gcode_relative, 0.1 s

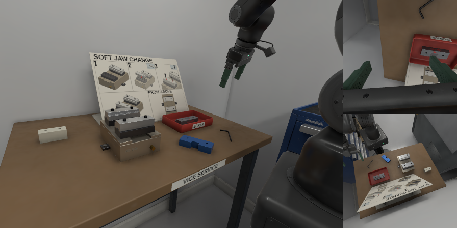R 411 -246 204, 30 -22 -93, 3 98 -22, 110. Camera 133 419 265, 62 -72 -31, -74 -67 7

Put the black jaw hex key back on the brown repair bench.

M2
